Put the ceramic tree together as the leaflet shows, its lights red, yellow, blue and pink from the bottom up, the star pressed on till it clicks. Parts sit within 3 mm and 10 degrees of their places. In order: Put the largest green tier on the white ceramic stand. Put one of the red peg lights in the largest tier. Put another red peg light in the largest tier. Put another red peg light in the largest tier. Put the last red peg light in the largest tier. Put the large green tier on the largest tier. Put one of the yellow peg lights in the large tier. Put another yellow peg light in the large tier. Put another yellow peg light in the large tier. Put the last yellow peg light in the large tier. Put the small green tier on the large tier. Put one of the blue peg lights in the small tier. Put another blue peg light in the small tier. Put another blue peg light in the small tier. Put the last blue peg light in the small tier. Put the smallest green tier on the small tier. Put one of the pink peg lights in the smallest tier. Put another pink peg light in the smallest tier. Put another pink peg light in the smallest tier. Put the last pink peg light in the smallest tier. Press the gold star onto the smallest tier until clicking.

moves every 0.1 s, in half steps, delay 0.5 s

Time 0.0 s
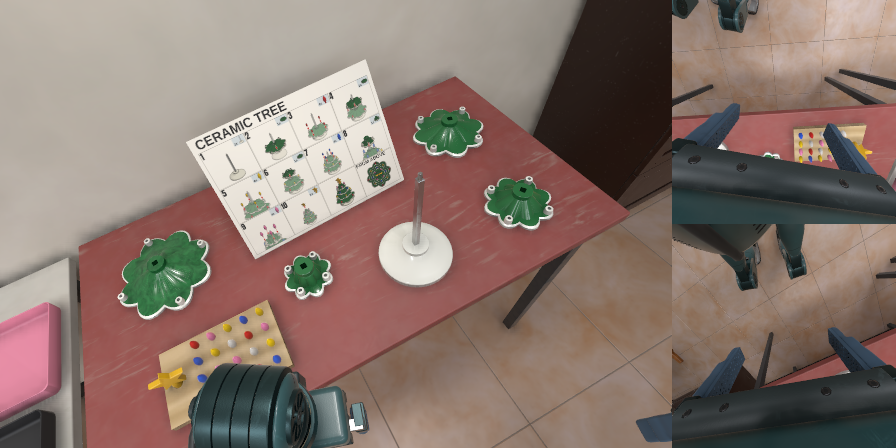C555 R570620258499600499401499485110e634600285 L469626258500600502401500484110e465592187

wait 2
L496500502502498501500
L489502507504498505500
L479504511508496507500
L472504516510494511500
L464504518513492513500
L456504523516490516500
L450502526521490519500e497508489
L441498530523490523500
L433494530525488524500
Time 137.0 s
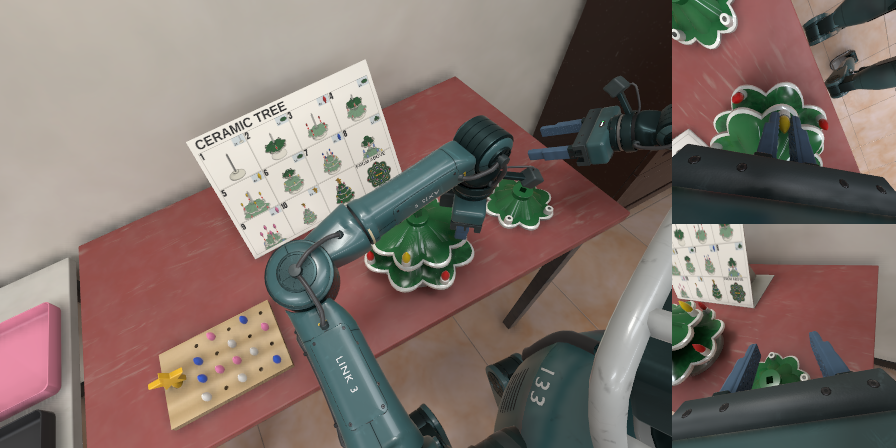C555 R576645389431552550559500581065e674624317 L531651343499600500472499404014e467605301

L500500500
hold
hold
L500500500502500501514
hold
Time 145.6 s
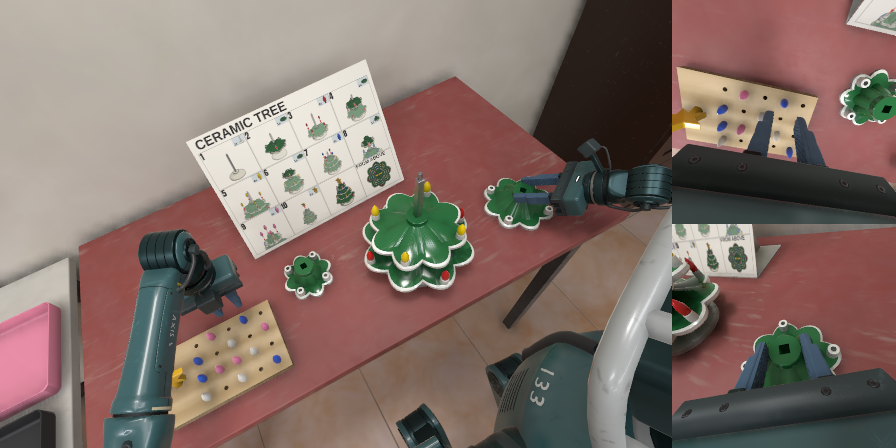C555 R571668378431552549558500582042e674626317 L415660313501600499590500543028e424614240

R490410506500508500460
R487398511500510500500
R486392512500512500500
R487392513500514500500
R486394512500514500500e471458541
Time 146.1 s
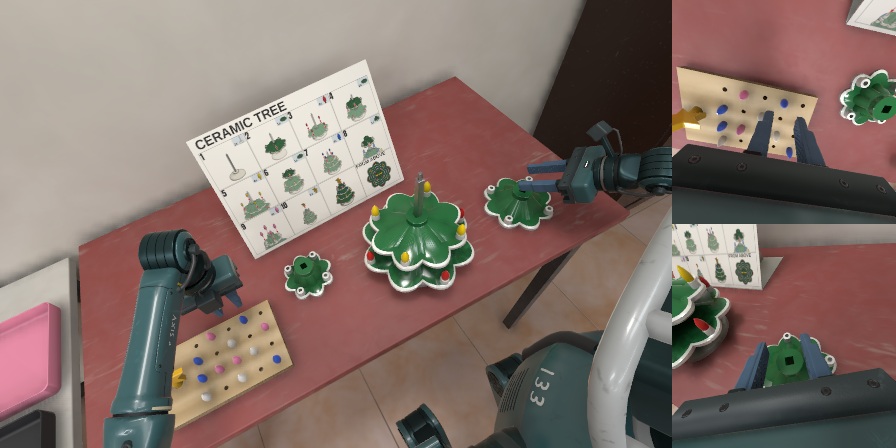C555 R571656379431553550558500581040e675625315 L415659313501600499590500543028e424614240

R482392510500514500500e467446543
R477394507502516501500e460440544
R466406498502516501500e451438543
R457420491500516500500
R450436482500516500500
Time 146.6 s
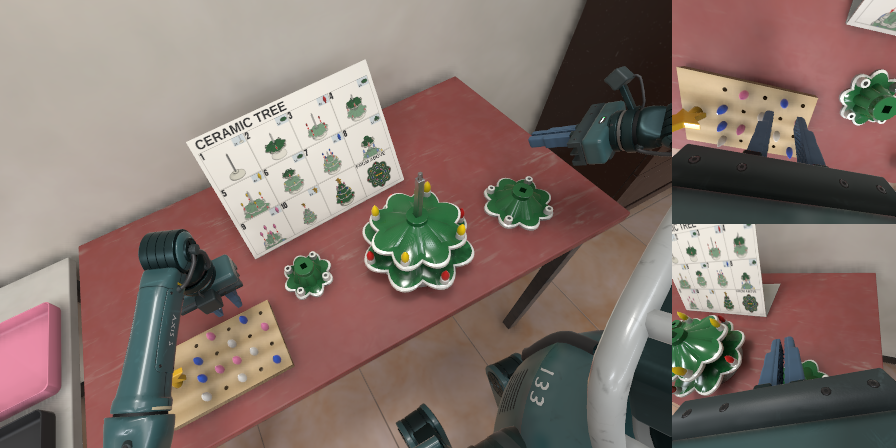C555 R568630381436553556566500575000e671621323 L415660313501600499590500543028e424614240

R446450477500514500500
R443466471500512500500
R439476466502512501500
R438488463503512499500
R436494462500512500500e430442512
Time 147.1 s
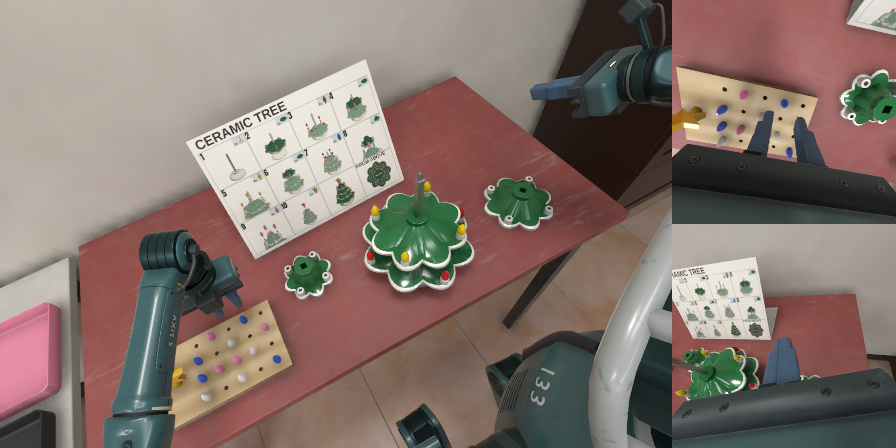C555 R561604381444553564575500566000e660605334 L415660313501600499590500543028e424614240

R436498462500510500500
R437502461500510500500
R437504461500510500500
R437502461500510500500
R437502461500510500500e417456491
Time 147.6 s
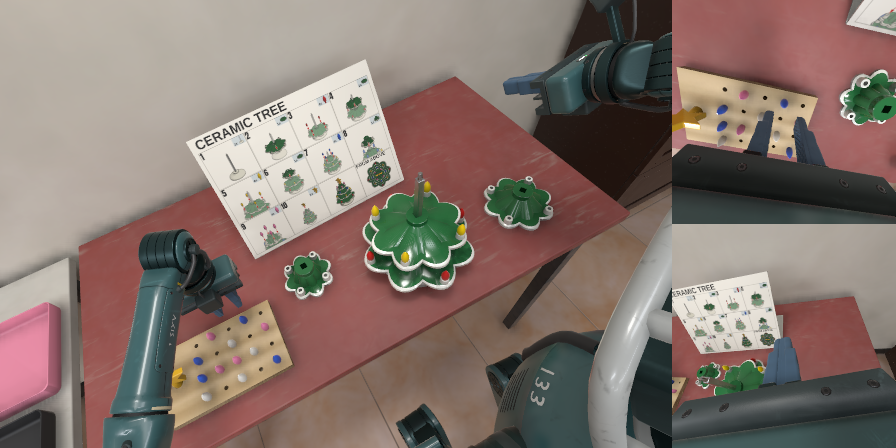C555 R546596373452553571583499556000e643590342 L415659313501600499590500543028e424614240

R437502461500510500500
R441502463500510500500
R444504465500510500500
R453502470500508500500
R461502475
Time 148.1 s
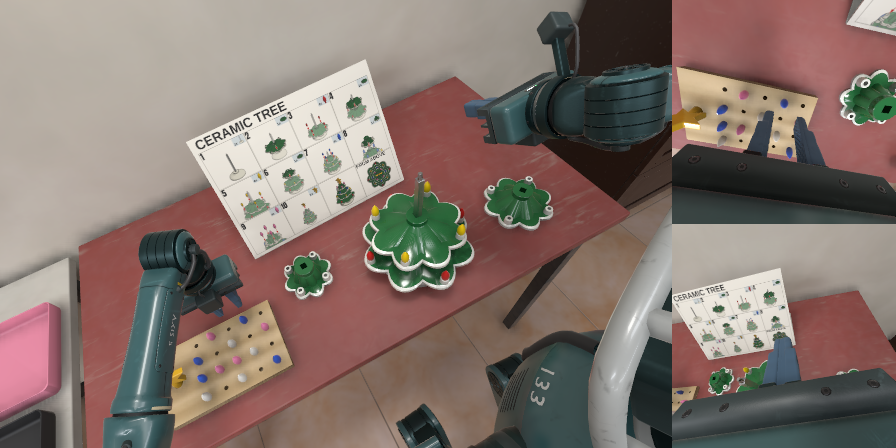C555 R530596363460553575588499548000e622578343 L415660313501600499590500543028e424614240

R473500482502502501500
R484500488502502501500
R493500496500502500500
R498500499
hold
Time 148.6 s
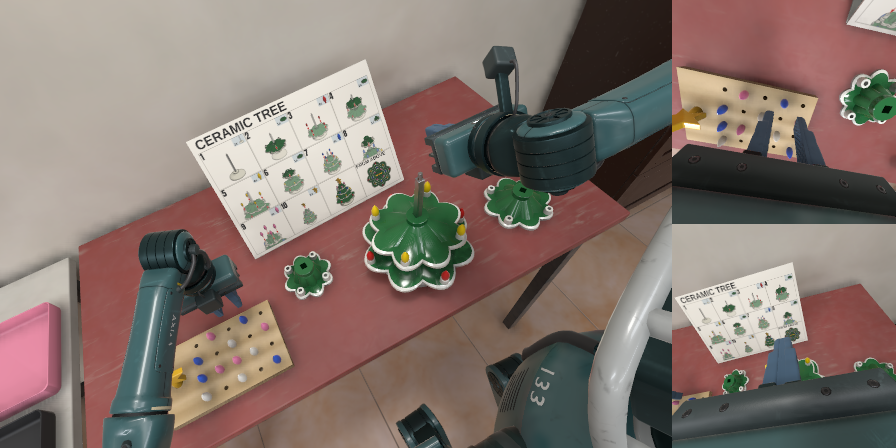C555 R515596353467553578592499540000e602570339 L415660313501600499590500543028e424614240

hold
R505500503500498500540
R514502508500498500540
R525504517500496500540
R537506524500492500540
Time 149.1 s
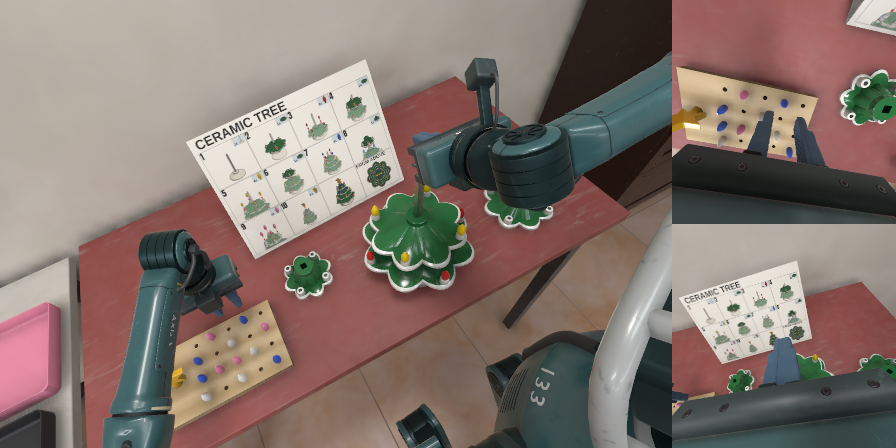C555 R511596351468553579593499538000e596568337 L415660313501600499590500543028e424614240

R552508533500490500540e578522518
R566510541500488500540e595532519
R576510548500486500500e609544520
R582510551500484500500e615556514
R582512551498484499500e616564504
R583512552498484499500e613572493
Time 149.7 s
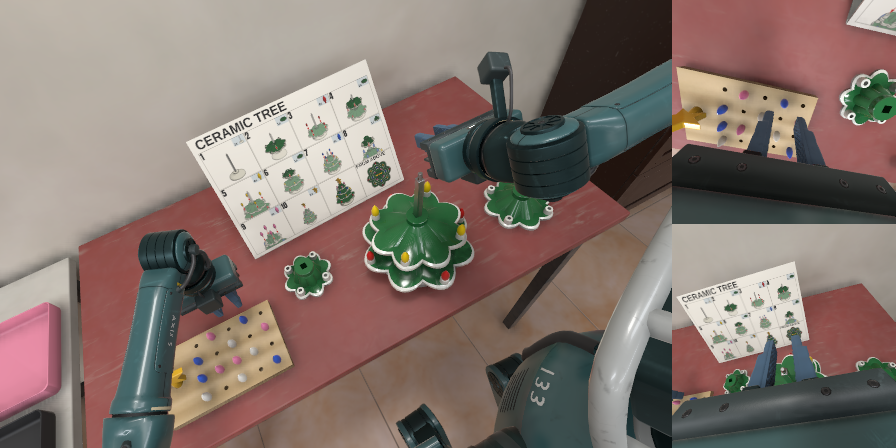C555 R515597354465552578591499541025e603570340 L415660313501600499590500543028e424614240

R583514552500484500500e607574484 Le502492501
R586518551500484500500e602578477
R584528547500484500500e594578467
R579542542500482500500
R571558530500482500500
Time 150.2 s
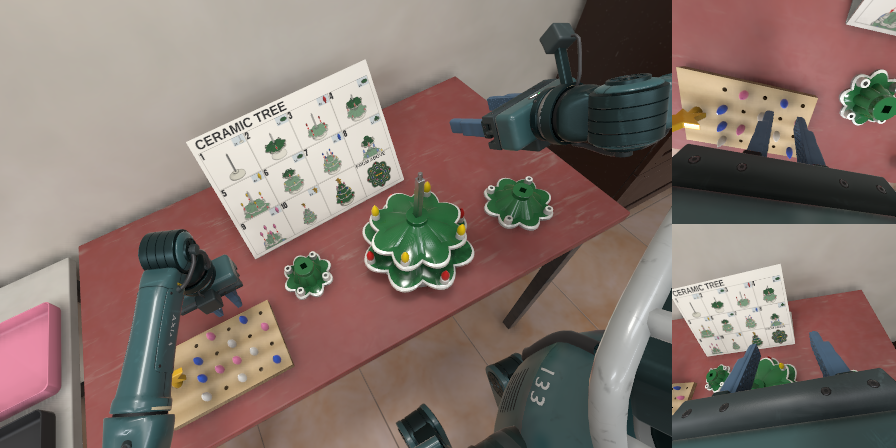C555 R535600366455553572585499553065e631583343 L415660313501600499590500543028e424614240

R562570521500482500500
R550584506500484500500
R539594497498484499500
R530598488500486500500
R524598484500486500500
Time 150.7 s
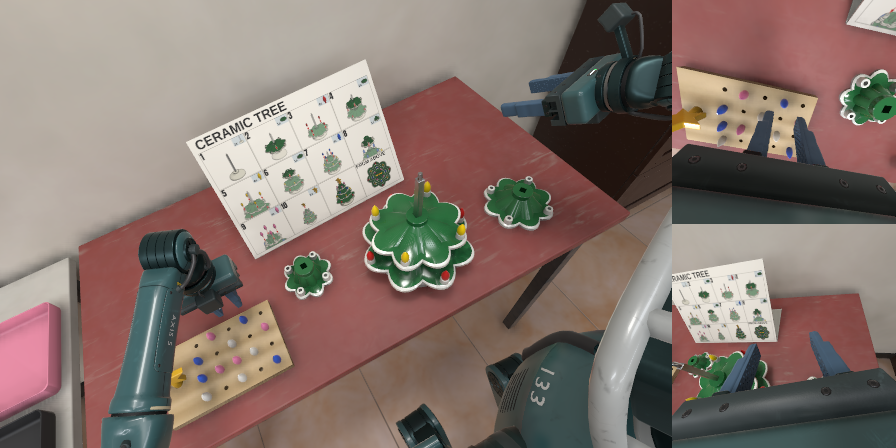C555 R557606379445553565576500565065e657603336 L415660313501600499590500543028e424613240

R520594482500488500500
R518584485500490500500
R514568488498492499500
R510558492499494497500
R505552496
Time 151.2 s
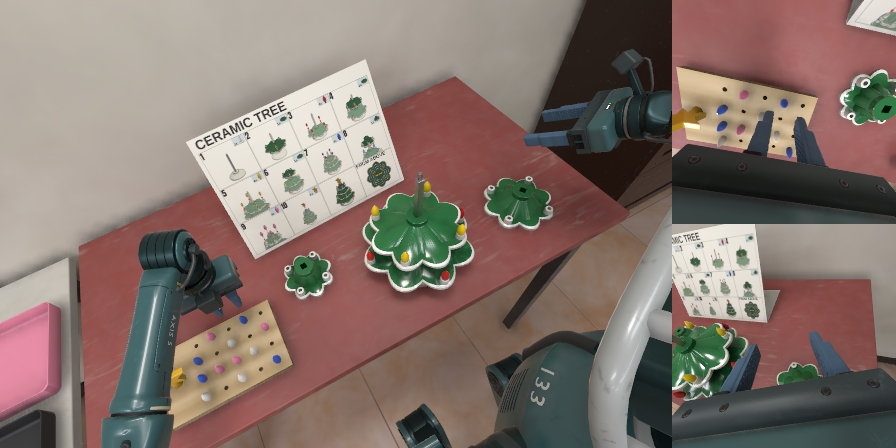C555 R569628381436553556565500576065e671621323 L415660313501600499590500543028e424613240

R501546498500498500500
R501544498
R502542501
R502534501
R500522500
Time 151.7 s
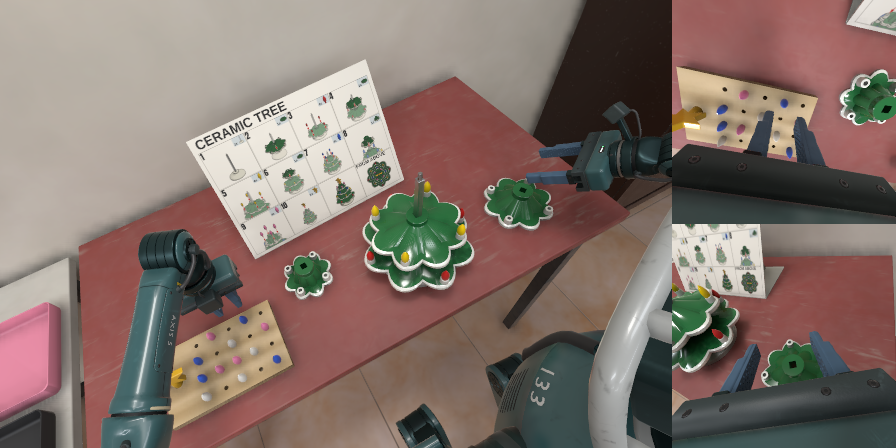C555 R573649377431553550558500581065e676626313 L415660313501600499590500543028e424613240

R498510499
hold
R500500500
hold
R500500500
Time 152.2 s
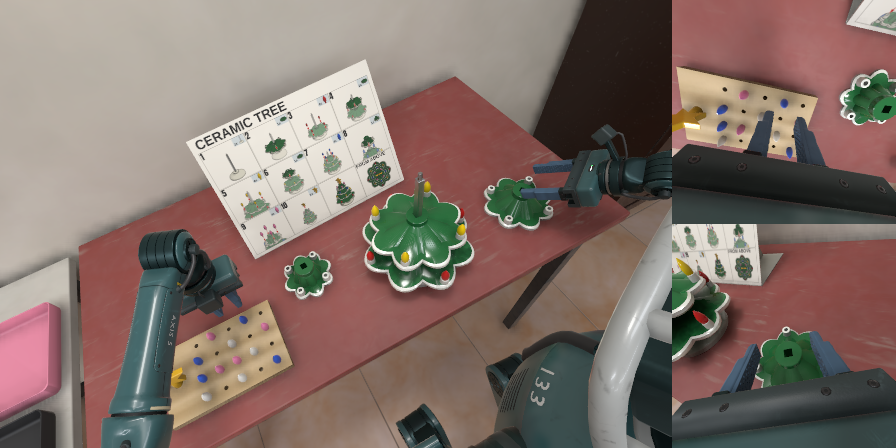C555 R573660377431553549558500582065e676626312 L415660313501600499590500543028e424613240

R499504502
R496510502
R495516504
R494520506
R494522506
R492522505
